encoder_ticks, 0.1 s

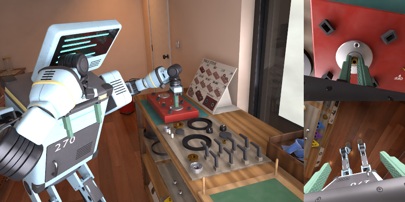R joints 127 16 -55 121 -60 115 -65, 292 -65 1150, 0 0 -100, 0 -100 0, 110. L joints -34 59 84 111 82 -113 -144, 208 637 973, -1 0 -100, -73 68 1, 14. Torso joints 407. Base. Camera 929 -491 1479, -59 74 -33, 79 60 -8
3490,2235,1419,3426,1368,3360,1305,110,1661,2717,3002,3309,2981,758,409,14,407,0,0,2048

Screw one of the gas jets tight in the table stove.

3490,2236,1419,3426,1368,3360,1305,110,1660,2717,3002,3309,2981,758,388,10,407,0,0,2048
